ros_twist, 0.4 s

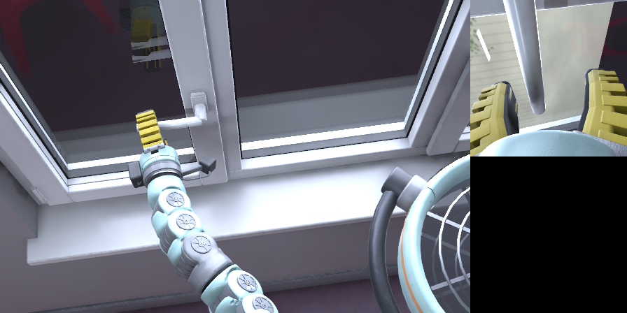R 733 -282 1206, 78 -59 -19, -20 6 -98, 63. Camera 212 46 2299, 30 -31 -90, -79 -62 -5

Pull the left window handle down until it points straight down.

twist: {linear: {x: -0.001, y: -0.025, z: -0.086}, angular: {x: -0.31, y: 0.26, z: 0.02}}
gripper: {position: 0.062}
